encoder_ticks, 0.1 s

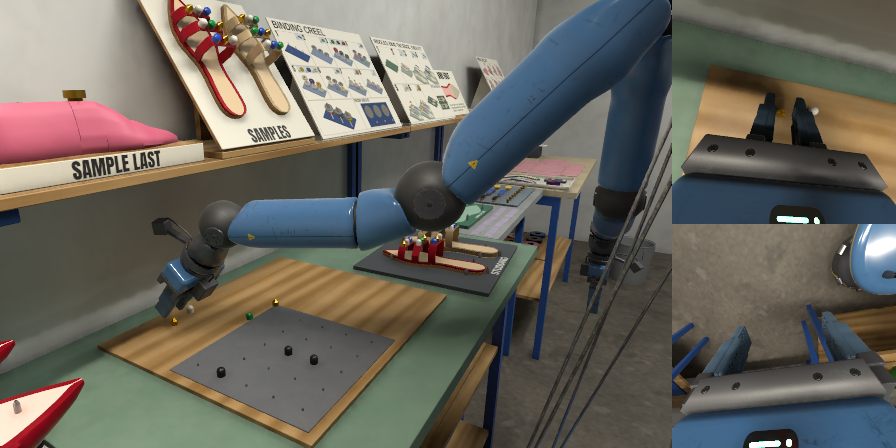R joints 86 0 70 0 -70 -86, 101 -539 647, 0 0 -100, 0 100 0, 94. L joints 20 35 51 15 -48 157, 743 405 868, 64 2 -77, 4 -100 0, 25. Torso joints 712. Base. Camera 82 894 1243, 51 -81 -28, -85 -53 0
3029,2049,2844,2048,1251,1067,94,2270,2445,2629,2216,1496,3829,25,712,0,0,2048

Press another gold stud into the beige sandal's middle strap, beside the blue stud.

3029,2049,2844,2048,1251,1067,94,2269,2445,2617,2218,1508,3825,25,712,0,0,2048
